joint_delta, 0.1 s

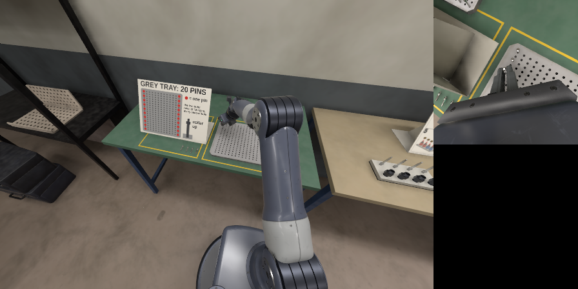R joints -22 55 60 21 37 -38, 674 297 67, 36 38 -85, 72 -69 0, 7. Torso joints 493. Base. Camera 16 173 665, 62 16 -77, 25 -97 0

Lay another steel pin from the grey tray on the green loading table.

R502495504494504511498 B500500500
